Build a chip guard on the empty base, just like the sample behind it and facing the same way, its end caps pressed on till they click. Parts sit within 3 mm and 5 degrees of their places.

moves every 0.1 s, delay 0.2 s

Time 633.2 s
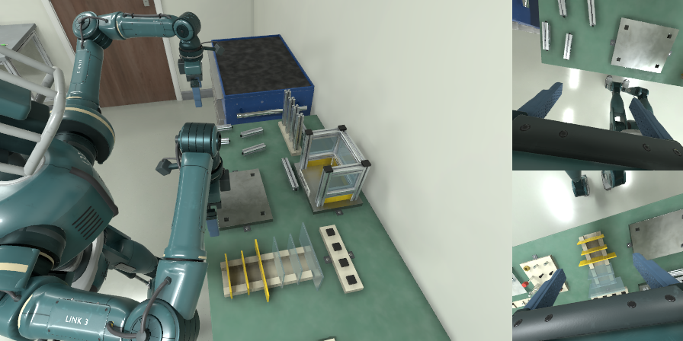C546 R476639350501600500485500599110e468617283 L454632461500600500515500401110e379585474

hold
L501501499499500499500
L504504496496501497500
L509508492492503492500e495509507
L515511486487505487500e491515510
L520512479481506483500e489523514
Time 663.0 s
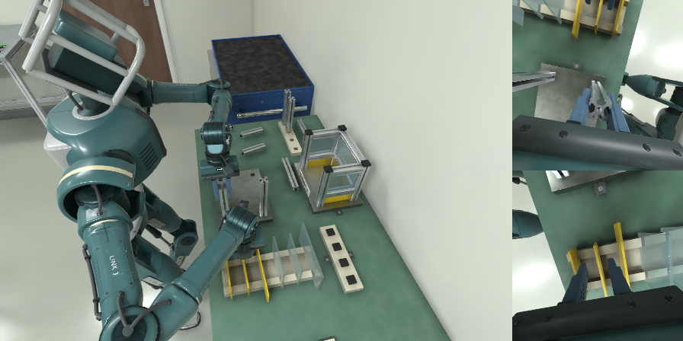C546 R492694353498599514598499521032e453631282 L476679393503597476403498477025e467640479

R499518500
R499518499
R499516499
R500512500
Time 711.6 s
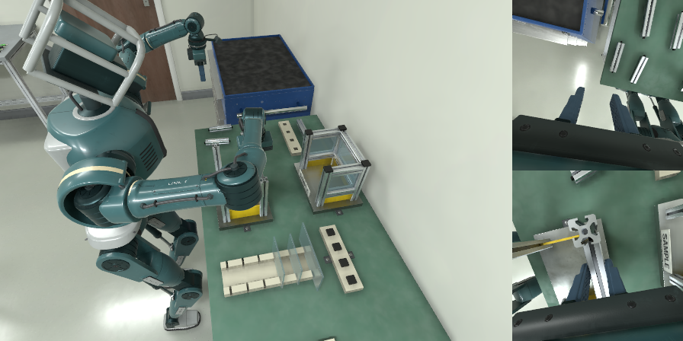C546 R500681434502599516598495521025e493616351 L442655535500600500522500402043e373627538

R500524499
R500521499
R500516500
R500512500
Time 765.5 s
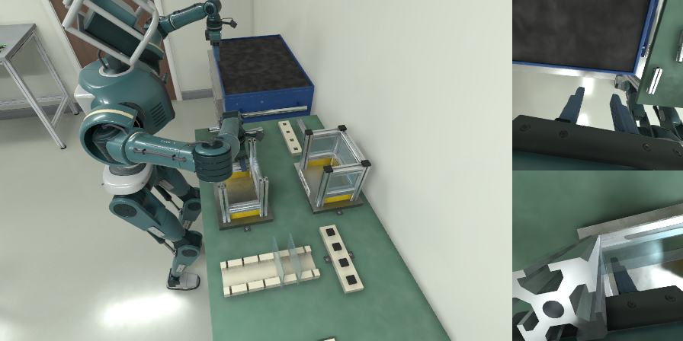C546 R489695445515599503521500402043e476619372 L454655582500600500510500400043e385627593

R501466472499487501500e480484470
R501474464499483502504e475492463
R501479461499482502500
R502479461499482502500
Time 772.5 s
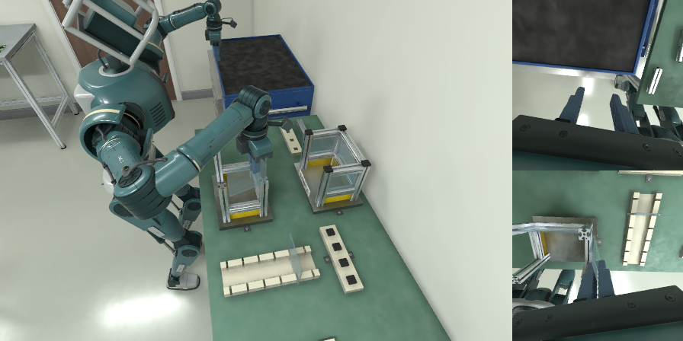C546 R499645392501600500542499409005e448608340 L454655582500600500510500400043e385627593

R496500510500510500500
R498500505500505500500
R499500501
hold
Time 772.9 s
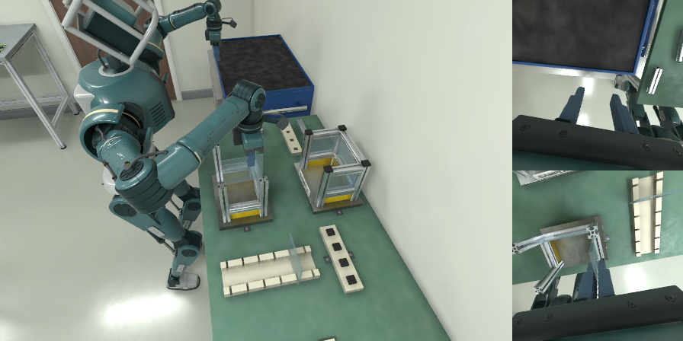C546 R497645398501600500522500403005e449606342 L454655582500600500510500400043e385627593

hold
hold
R500502500
R500504500
R500504500
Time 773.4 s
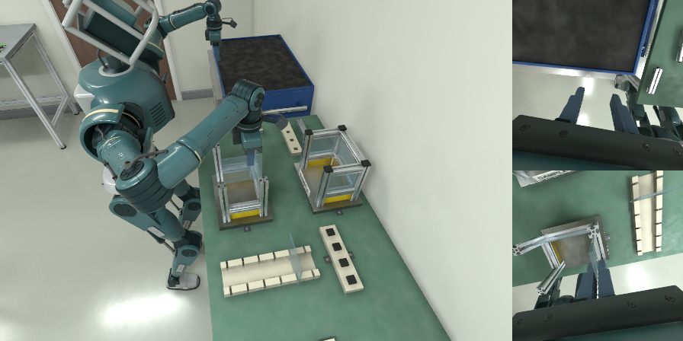C546 R496645399501600500521500402005e449606342 L454655582500600500510500400043e385627593

R500504500
R499505500
R499505499
R500504500
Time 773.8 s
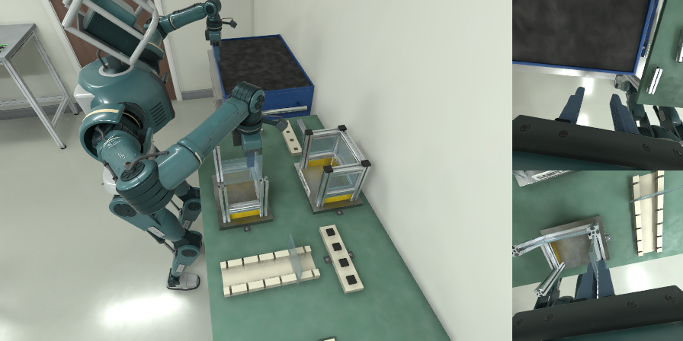C546 R497647399501600500521500402005e449607342 L454655582500600500510500400043e385627593

R500504500
R500504500
R500504500
hold
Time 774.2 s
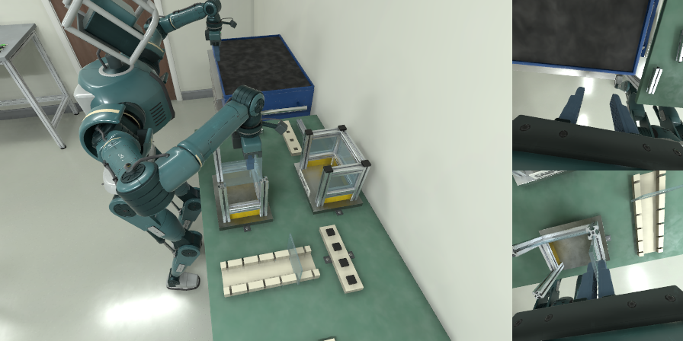C546 R496649398501600500521500402005e449608341 L454655582500600500510500400043e385627593

hold
hold
R500508500
R500518500
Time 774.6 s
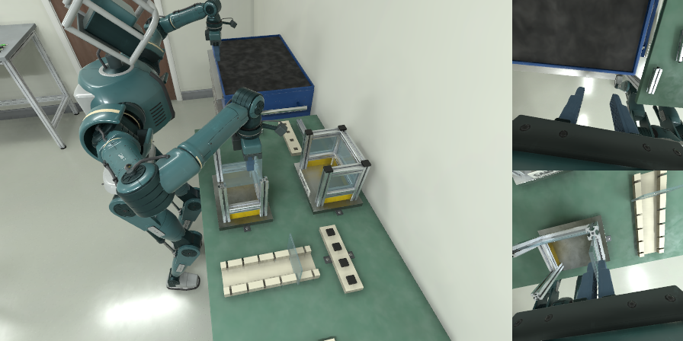C546 R496651398501600500521500402005e449608341 L454655582500600500510500400043e385627593

R500523500
R500524500
R499526500
R500526500
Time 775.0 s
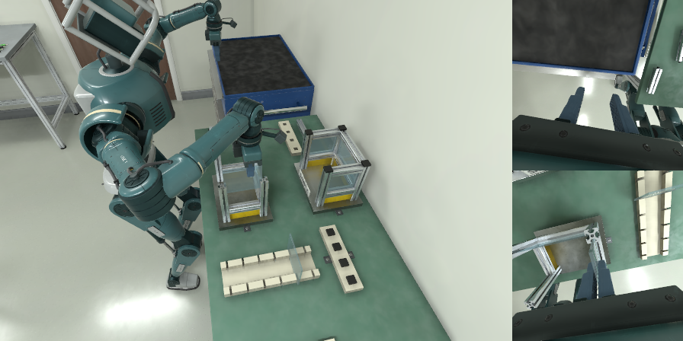C546 R497658398501600500521500402005e449610340 L454655582500600500510500400043e385627593

R500525500e501504500
R500525500
R500522500
R499519500
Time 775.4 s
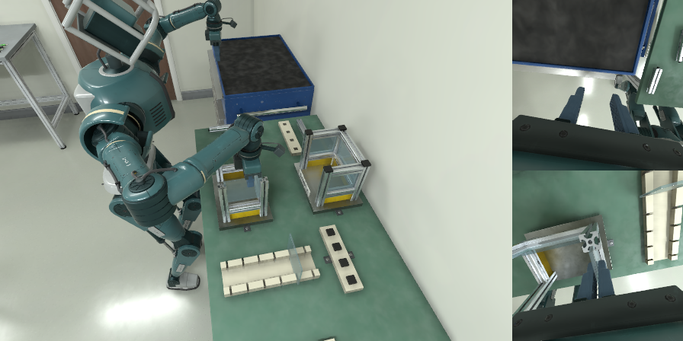C546 R497670398501600500521500402005e449614340 L454655582500600500510500400043e385627593

R500514500
R500510500
R500505500
hold
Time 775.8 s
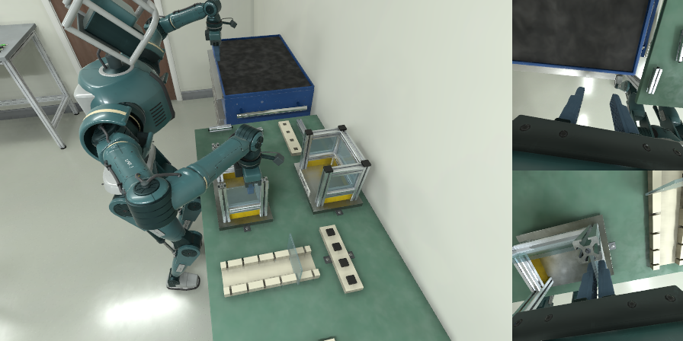C546 R497678398501600500521500402005e450616339 L454655582500600500510500400043e385627593

hold
R500500500
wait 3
R500500500500500500518
hold
hold
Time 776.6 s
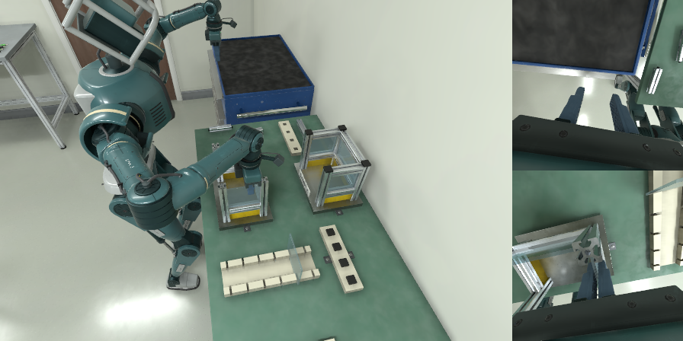C546 R497678398501600500521500402005e450617340 L454655582500600500510500400043e385627593

hold
R500495500
R500484500
R502472498500498500508
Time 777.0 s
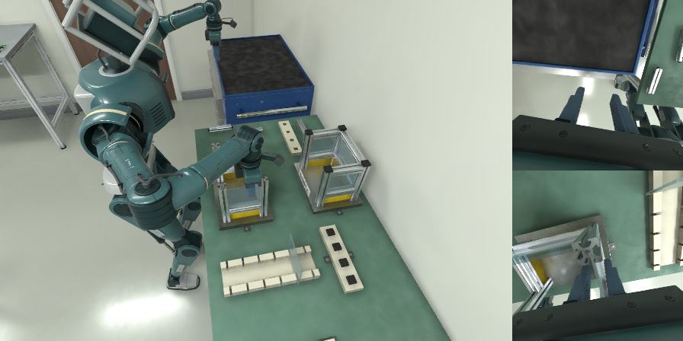C546 R497678398501600500521500402023e450617340 L454655582500600500510500400043e385627593

R505466493500493500500
R509469489500488500506
R512482486500484500500
R513493484500482501500
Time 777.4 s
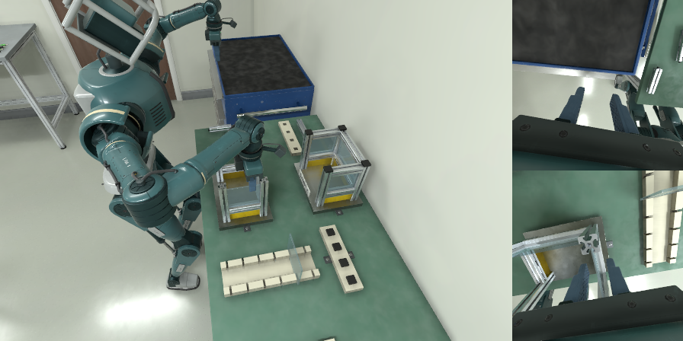C546 R498667397501600500526500403031e449614339 L454655582500600500510500400043e385627593

R513499484500482501500
R513500484500482500500
R513501484500482499500
R513503484500482500500e500500500
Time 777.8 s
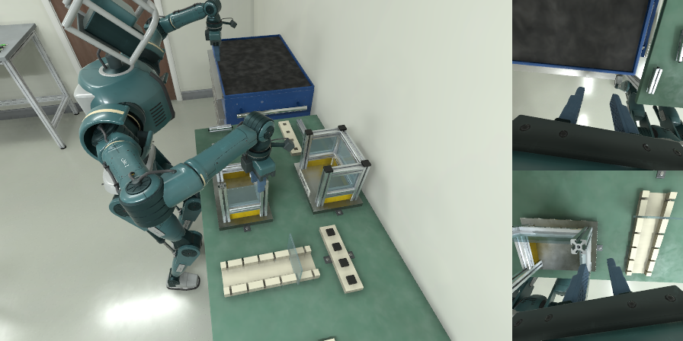C546 R503662391500600500550500413032e448614339 L454655582500600500510500400043e385627593

R513508484500482500500
R513511484500482499500
R513513484499482500500
R513512484500482500500
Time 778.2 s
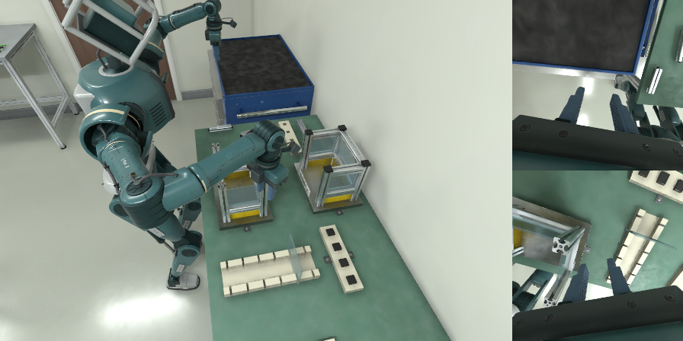C546 R509664384500600501572500430032e448615339 L454655582500600500510500400043e385627593

R513513485500482500500
R512513484500482499500
R512513484500481499500
R513513484500482500500
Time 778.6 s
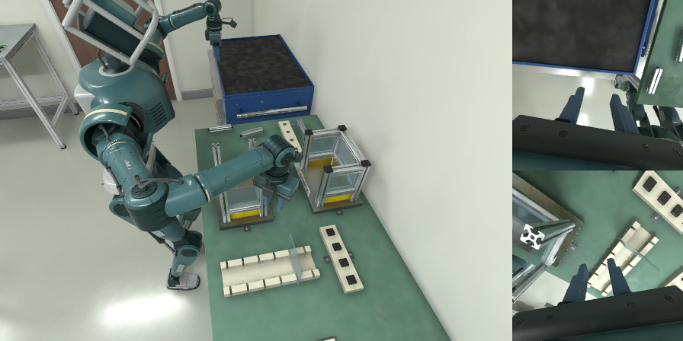C546 R515669377500600500588500453032e449617339 L454655582500600500510500400043e385627593

R513513484499482500500
R513513484499482499500
R513512484500482499500
R512513484500482500500
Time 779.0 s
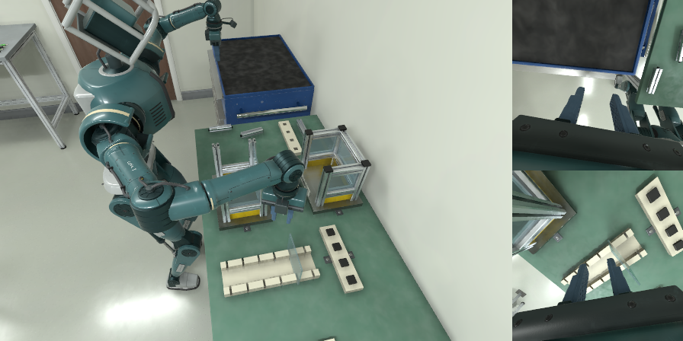C546 R520675369500600500598500479032e451620340 L454655582500600500510500400043e385627593

R513513485500482500500e506501505
R512512486500483500500
R510508489500487500500
R506506492500491500500
